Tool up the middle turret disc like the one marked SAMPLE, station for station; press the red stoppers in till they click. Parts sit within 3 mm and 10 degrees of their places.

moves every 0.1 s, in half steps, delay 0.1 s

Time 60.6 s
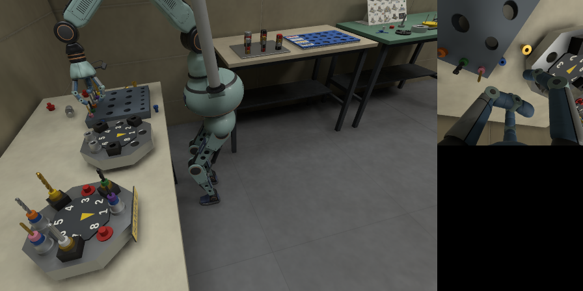C539 R360609470509598480533478408047t500528602i529517646m471517646e417501522

R409510559489492495500
R410510560488492497500
R410510562490492498500
R408512561490494498500
R409514559490494498500
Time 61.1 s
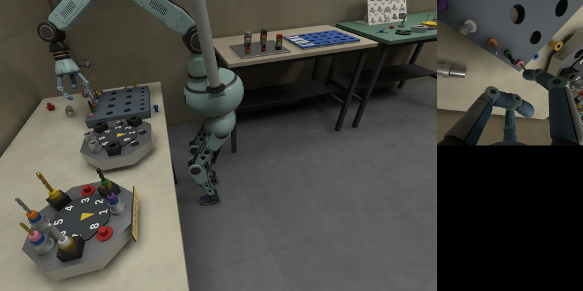C539 R336612487515595471539467414048t500528602i529517646m471517646e401513528

R411518558490494498500
R411522558492496498500
R412530556492496498500
R418538552494496499500
R440546538
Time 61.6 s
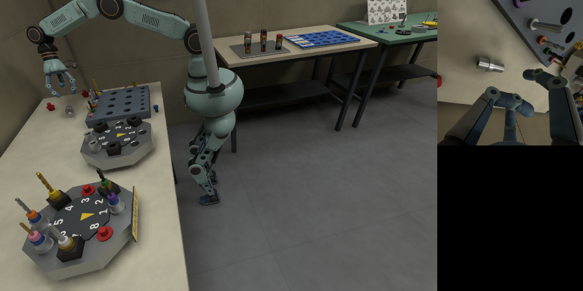C539 R311617503519591464542459419047t500528602i529517646m471517646e383538536

R464546521
R486532507
R495518502
R500508500
R500502500498500499500
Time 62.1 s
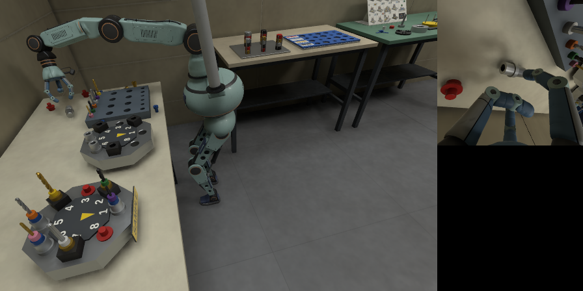C539 R303626509520591463543458420047t500528602i529517646m471517646e376558539

hold
R500500500500500500500
hold
hold
R499514497
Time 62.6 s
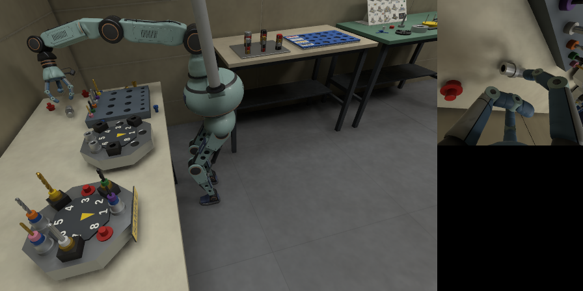C539 R303626509520591463543458420048t500528602i529517646m471517646e376559539

R499526497
R501536498
R500538500
R500538500
R498536499
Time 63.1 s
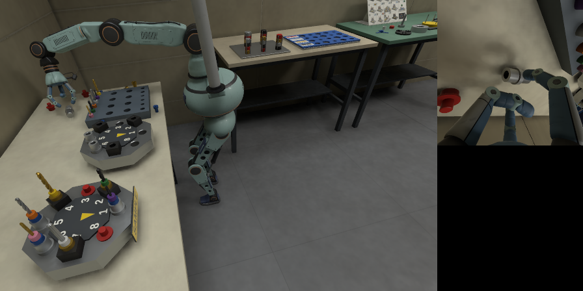C539 R303633508520591463543457420048t500528602i529517646m471517646e376562538

R500532500
R500524500
R500514500
hold
R500500500
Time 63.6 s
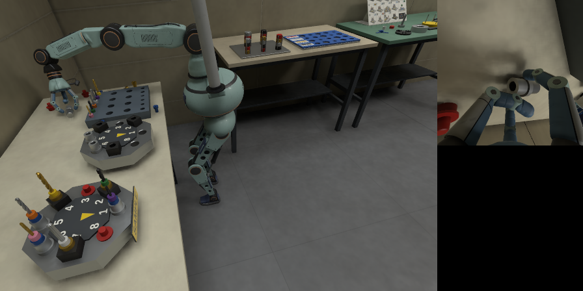C539 R303641508520591463543458420047t500528602i529517646m471517646e375566538

hold
Ri491495500m509495500
Ri490494500m510494500
Ri490494500m510494500
hold
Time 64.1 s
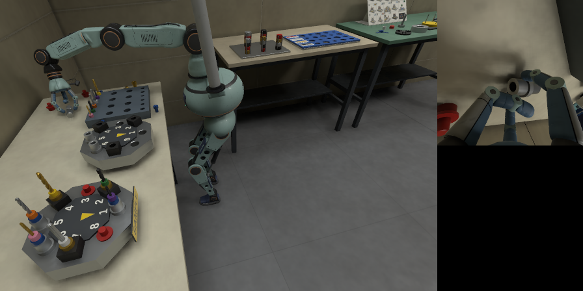C539 R303641508520591463543458420039t500528602i524514647m476514646e375566538

Ri493496499
Ri491496499m505498500
Ri489495497m507498499
Ri488496497m509497499
Ri489497495m512497497
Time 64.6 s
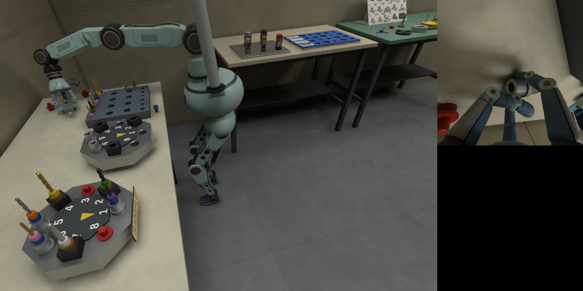C539 R303641508520591463543458420032t500528602i519510648m479511648e375566538

Ri489499494m514497495
Ri491502495m515498493
hold
hold
R502492496509500504500
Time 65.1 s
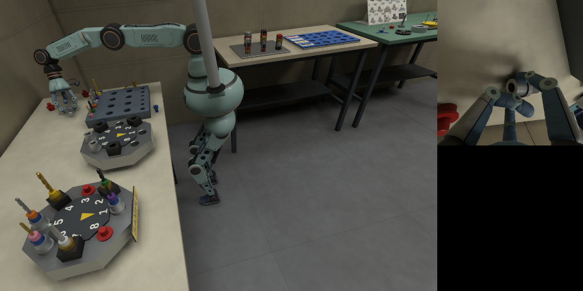C539 R303641508520591463543458420031t500528602i520510647m482510647e375566538

R503484493517500510500
R506478492520500514500
R506478492520500514500
R507478490523500513500
R507480490523500513500
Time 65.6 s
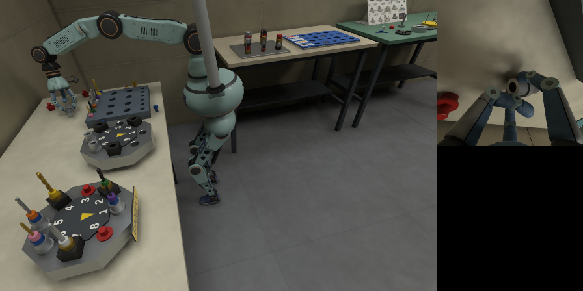C539 R303638507513596474546471416031t500528602i521511647m483510646e378551534

R508480488521500512500
R508482488521500512500
R509484486521500512500
R509484486521500512500
R509486485521500512500
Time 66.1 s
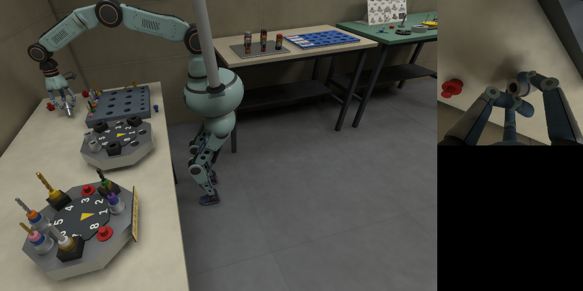C539 R305633505500600495548495412031t500528602i521511647m483510646e384539527

R509486485520500514500
R509488485520500514500
R510488483523500513500
R510490483523500513500
R510492483521500512500
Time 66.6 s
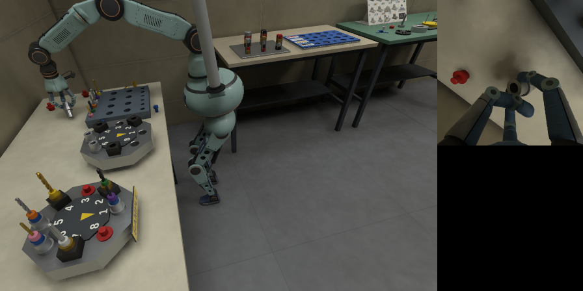C539 R307630501488598515547519414031t500528602i521511647m483510646e389533519

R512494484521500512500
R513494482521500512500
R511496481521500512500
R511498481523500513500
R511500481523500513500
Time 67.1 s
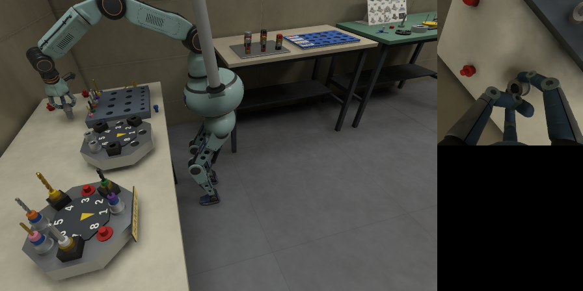C539 R310628497477592533544540420031t500528602i521512647m483509646e393531512

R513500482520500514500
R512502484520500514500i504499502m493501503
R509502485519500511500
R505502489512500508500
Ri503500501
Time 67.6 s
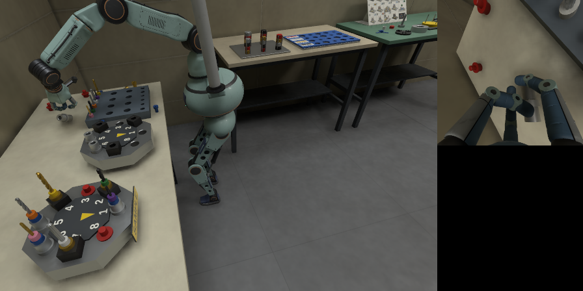C539 R312627492467580550538560429026t500528602i515510646m486509645e396534503

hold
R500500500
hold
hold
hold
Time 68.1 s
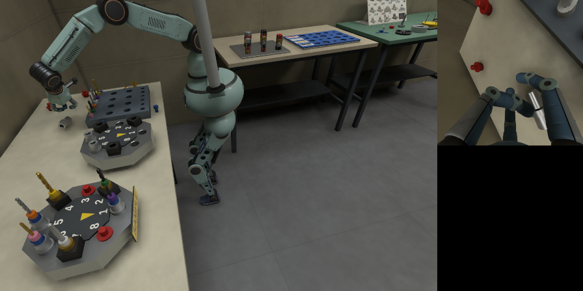C539 R313627492466579551537561430030t500528602i518510646m482510647e396534503

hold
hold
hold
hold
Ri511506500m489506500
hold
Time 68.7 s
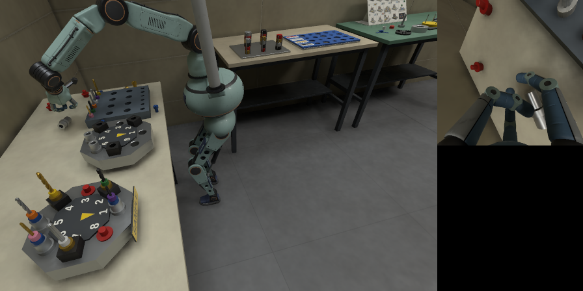C539 R313627492466579551537561430030t500528602i518510646m482510647e396534503

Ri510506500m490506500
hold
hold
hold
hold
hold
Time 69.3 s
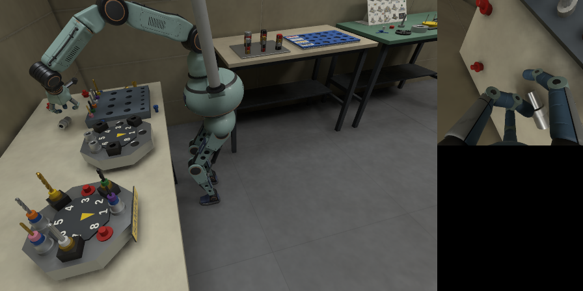C539 R313627492466579551537561430047t500528602i529517647m471517647e396534503

hold
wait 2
R502490496
R502480492
R500474480493506497500
R501474470485514493500
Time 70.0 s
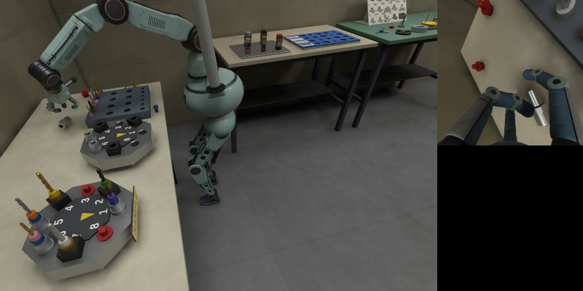C539 R313625491466579551537561430047t500528602i529517647m471517647e397534502

R501480465479520493500
R503486466477522492500
R501490470476524491500
R500492471476524489500
R500494471479524488500
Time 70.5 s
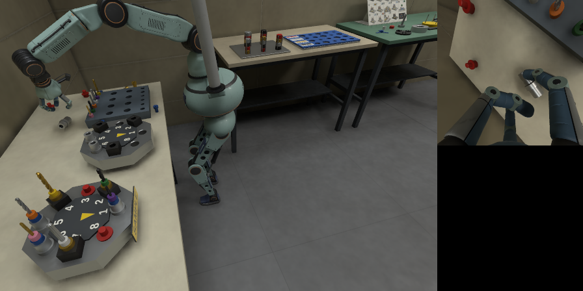C539 R313620482480589541527545415047t500528602i529517647m471517647e395537502

R501496470481524489500
R501504465483524490500
R500510467485520491500
R500516476490512493500
R500518487
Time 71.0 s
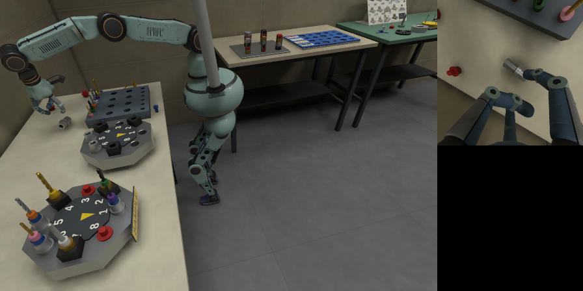C539 R314621473496596527510527404047t500528602i529517647m471517647e391550501

R501518494
R501514498
hold
hold
hold
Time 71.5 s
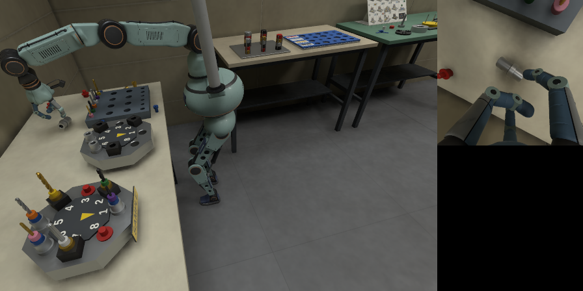C539 R314624471498597526509526404047t500528602i529517647m471517647e390555500

hold
R499512502
R499524502
R499534502
R500536500
R500538500
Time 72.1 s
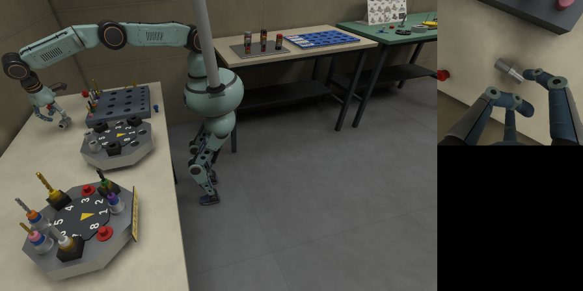C539 R314629471498597526509526404047t500528602i529517647m471517647e389556500

R500536500
R500530500
R500522500
R500512500
hold
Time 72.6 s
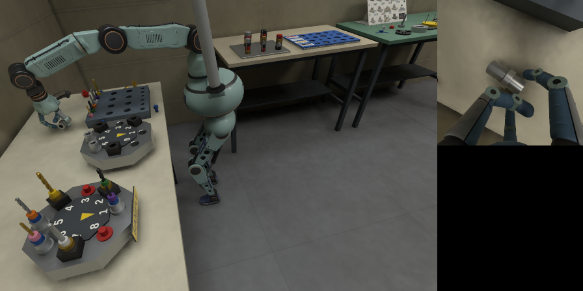C539 R314637471498597526509526404047t500528602i529517647m471517647e389560500

hold
Ri492495500m509495500
Ri489494500m511494500
Ri490494500
hold
Ri493496499m504497499
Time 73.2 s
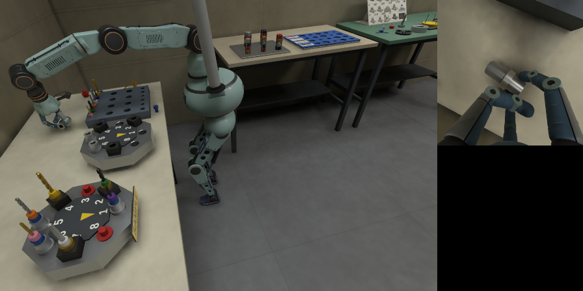C539 R314638471498597526509526404036t500528602i522513647m479512647e389560499

Ri490495497m506496498
Ri487494496m509496497
Ri485494495m511496496
Ri485495494m514498495
Ri485496493m517499494
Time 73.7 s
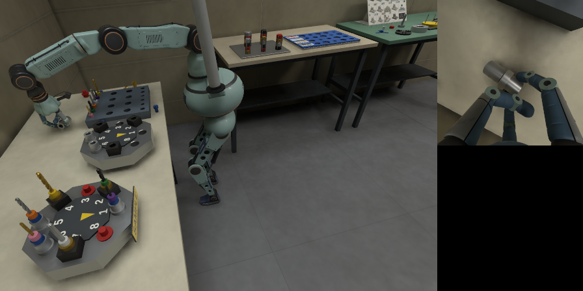C539 R314638471498597526509526404032t500528602i519509647m478509647e389560500

hold
hold
R498494504494498499500
R499488506487500499500
R499482511483500499500
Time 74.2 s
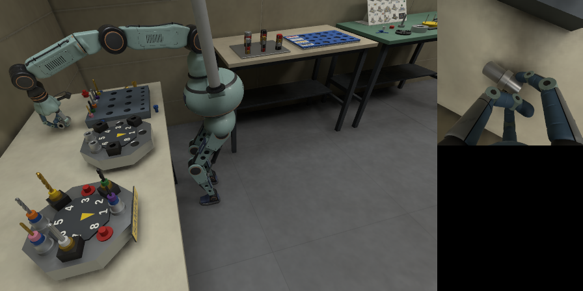C539 R314638472498597524510524403032t500528602i519509647m479510647e389558500

R499482513483500499500
R499482513483500499500
R500486513483500499500
R500486515483500499500
R500486515484500497500
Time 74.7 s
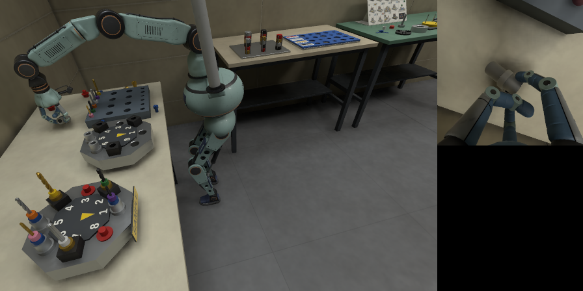C539 R314634474499599510509511401032t500528602i519508647m479510647e389546507

R498486514484500497500
R498488514483500499500
R499490517483500499500
R500490520483500499500
R498490519484500497500
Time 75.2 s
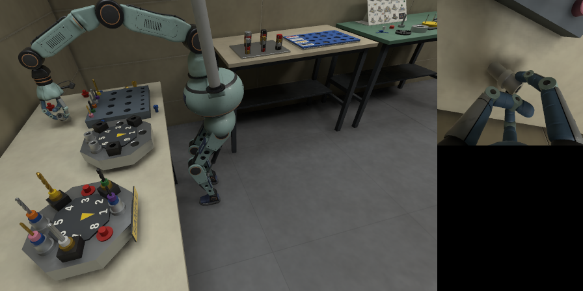C539 R314631478501600493509493401032t500528602i519508647m480511647e388538514

R498492519484500497500
R499494517485500500500
R498494519485500500500
R500496520484500497500
R499498522484500497500
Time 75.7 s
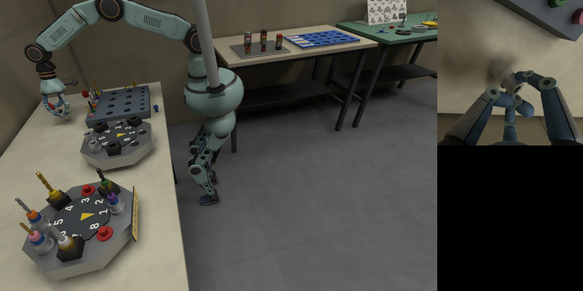C539 R313629482502598479509479403031t500528602i519507646m480511647e388534521

R497500521483500499500
R498500519483500499500
R500502520486500498500
R498502519486500498500
R498504519483500499500
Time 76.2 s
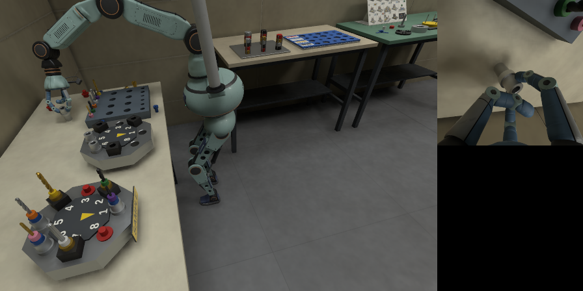C539 R313629487503593464509464407031t500528602i519507646m480512647e387532528

R499504517483500499500
R499504513
hold
hold
Ri509505500m491505500
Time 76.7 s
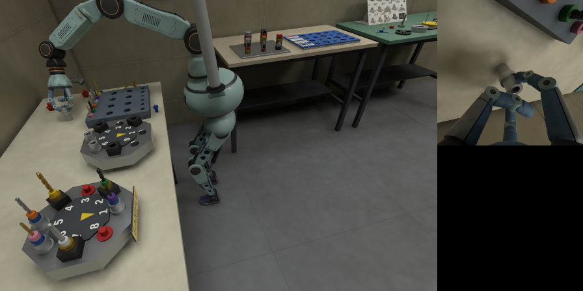C539 R312629490504589454508454411031t500528602i518507646m480512647e386533532

Ri508505498m490506499
hold
Ri510505499m490506498
Ri507505501m496502500
Ri504504502m500500501
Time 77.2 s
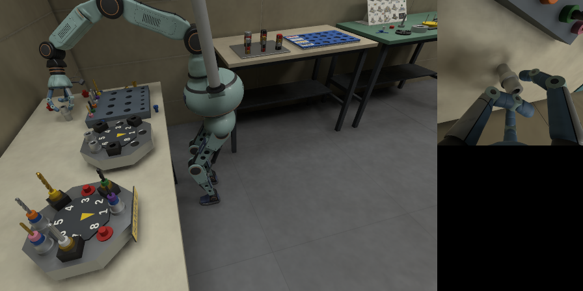C539 R312630491504589455508454411045t500528602i526512644m470518646e386533532

R500500500i500503502m502498501
hold
Rm501498500
hold
hold
R500488500
